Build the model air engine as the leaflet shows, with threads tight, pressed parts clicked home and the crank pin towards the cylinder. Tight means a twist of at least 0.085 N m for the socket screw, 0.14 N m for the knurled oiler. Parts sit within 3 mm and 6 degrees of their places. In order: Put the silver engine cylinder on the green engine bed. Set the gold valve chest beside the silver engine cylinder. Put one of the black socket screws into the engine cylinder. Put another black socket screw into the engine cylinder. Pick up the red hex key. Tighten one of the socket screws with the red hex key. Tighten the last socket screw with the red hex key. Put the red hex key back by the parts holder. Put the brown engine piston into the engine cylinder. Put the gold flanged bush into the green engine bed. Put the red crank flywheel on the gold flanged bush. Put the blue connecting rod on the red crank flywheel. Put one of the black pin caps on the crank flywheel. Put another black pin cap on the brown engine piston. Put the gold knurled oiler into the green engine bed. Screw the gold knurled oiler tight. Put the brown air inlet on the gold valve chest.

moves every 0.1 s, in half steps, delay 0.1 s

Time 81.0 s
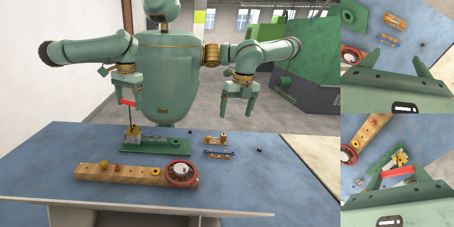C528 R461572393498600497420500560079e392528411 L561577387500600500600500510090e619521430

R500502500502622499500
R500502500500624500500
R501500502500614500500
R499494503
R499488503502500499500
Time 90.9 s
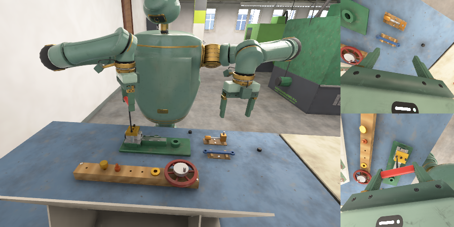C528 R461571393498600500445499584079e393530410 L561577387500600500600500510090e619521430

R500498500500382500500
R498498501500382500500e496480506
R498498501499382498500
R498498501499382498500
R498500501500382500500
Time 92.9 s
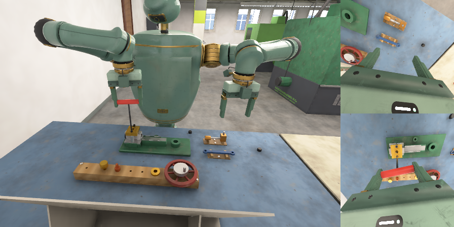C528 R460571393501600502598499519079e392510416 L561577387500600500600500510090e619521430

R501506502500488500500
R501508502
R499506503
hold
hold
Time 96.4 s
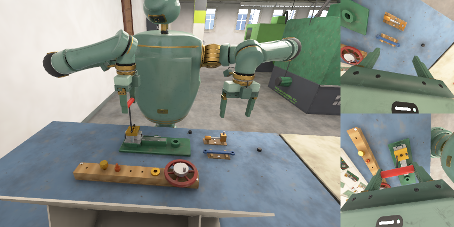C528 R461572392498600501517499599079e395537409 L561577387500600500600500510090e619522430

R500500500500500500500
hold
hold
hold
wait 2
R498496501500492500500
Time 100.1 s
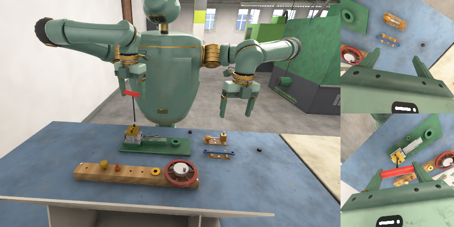C528 R463566402500600502593501464079e393509415 L561577387500600500600500510090e619522430

R503502507499410498500
R503510505499436498500
R501518502500464500500
R498516501500482500500
R498508501500490500500
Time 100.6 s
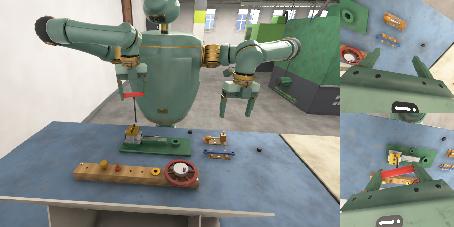C528 R464568403500600502595499531079e393509415 L561577387500600500600500510090e619522430

R499502503500494500500
R501500502
hold
R500500500
hold
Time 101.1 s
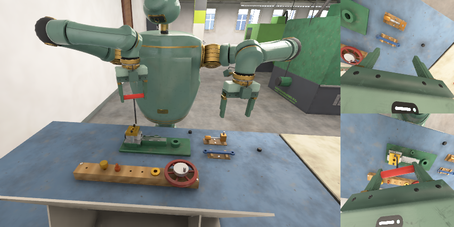C528 R464569403500600502593499536079e393509415 L561577387500600500600500510090e619522430

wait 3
R490500502
R482504504
R484506503
R494506501
R500506500
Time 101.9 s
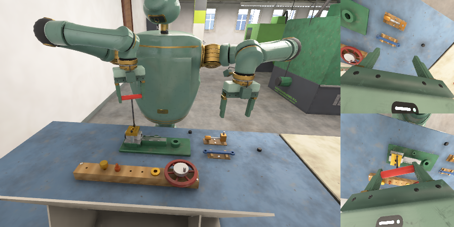C528 R461570403500600502593499536079e391510416 L561577387500600500600500510090e619522430

R501508502
R501508502
hold
hold
hold
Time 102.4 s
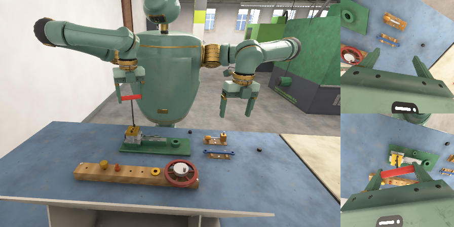C528 R461570403500600502593500536079e391510416 L561577387500600500600500510090e619522430

R503504501
R503500501
R504504503
R504510503
hold
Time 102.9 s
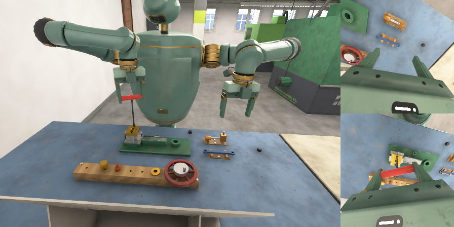C528 R462570403499600501593500535079e391510416 L561577387500600500600500510090e619522430

hold
hold
R501502502
R498494501
R503482501
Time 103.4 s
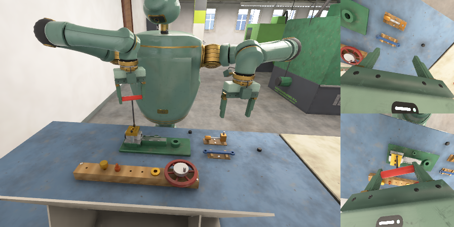C528 R462571403500600501593500536079e391510416 L561577387500600500600500510090e619522430

R507478501
R509490500
R507502501
R505508502
R504506503499500498500
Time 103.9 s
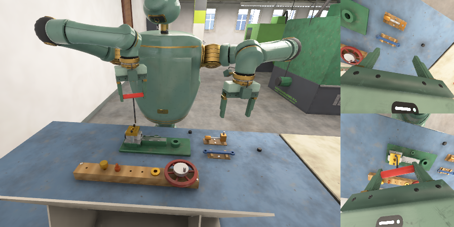C528 R463569403500600502593499536079e392509416 L561577387500600500600500510090e619522430

R503504501
hold
hold
hold
hold
R490500502
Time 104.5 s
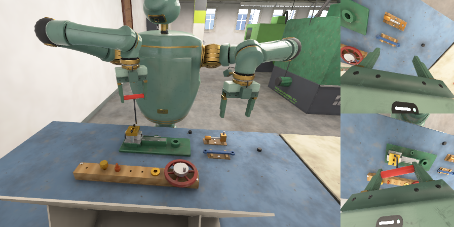C528 R464569403501600502593499536079e392510415 L561577387500600500600500510090e619522430

R483502501
R487504500
R496506500
R500506500
R499506503
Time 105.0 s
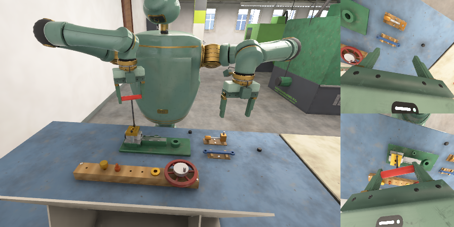C528 R462571403501600502593499536079e390510416 L561577387500600500600500510090e619522430

R499504503
R499502503
hold
hold
R501502502503526501500
R500502500503552501500
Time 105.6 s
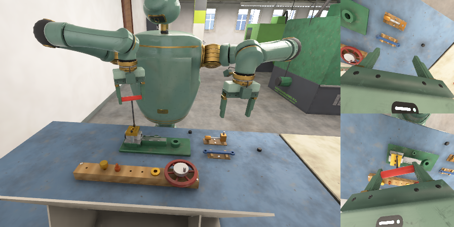C528 R462571403501600501593499536079e390511416 L561577387500600500600500510090e619522430

R498502501502562499500
R498502501500566500500
R500502500501586502500
R500502500501608502500e501520493
R498502501500620500500
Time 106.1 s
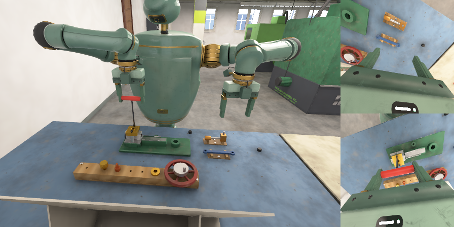C528 R461571403501600501597499478079e390513416 L561577387500600500600500510090e619522430

R498500501500622500500
R498502501500622500500
R498502501501622502500
R498502501500622500500
R499500503500624500500
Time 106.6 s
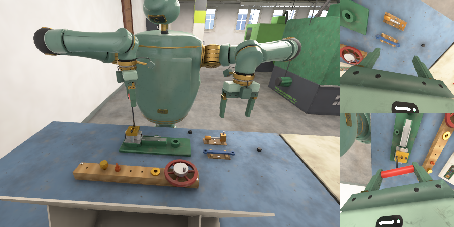C528 R461571403502600499524499403079e389518415 L561577387500600500600500510090e619522430

R499500503500622500500
R499500503501622502500
R501500502501622502500
R501500502501622502500e510526489
R501500502500622500500
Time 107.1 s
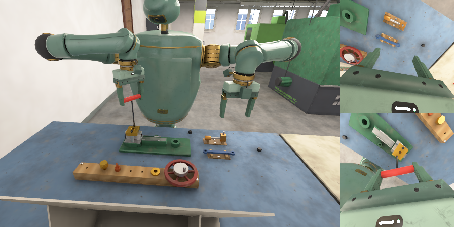C528 R462571404500600498423499436079e390522413 L561577387500600500600500510090e619522430

R499500503500622500500
R499500503500622500500
R499500503500622500500
R501502502502620499500
R501502502502620499500
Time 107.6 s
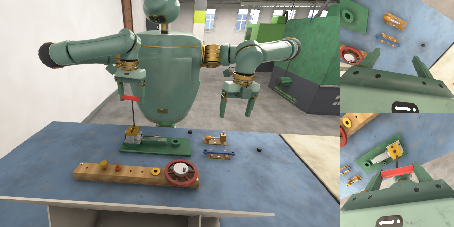C528 R462571403498600499409499542079e392530411 L561577387500600500600500510090e619521430

R501502502502622499500e508540494
R501500502502622499500
R500500500502622499500e504524498
R498500501502612499500
R496494502
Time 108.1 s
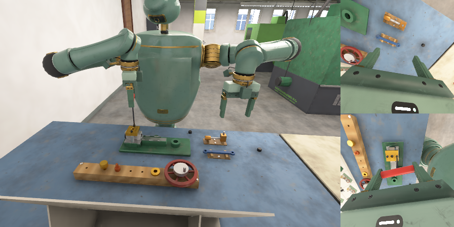C528 R462571403498600501498499600079e394537409 L561577387500600500600500510090e619521430

R497488504500498500500
R497488504501440502500
R499494503501402502500
R500498500500386500500
R499500498499382498500
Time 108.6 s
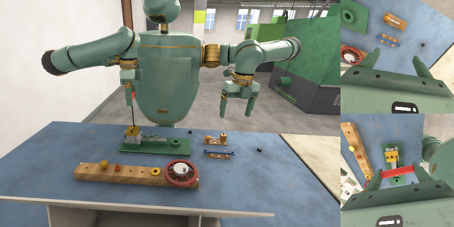C528 R462570403498600502485498599079e393534410 L561577387500600500600500510090e619521430

R500498500499382498500
R501498502500382500500
R501498502500382500500
R502498499500382500500
R500498500499382498500
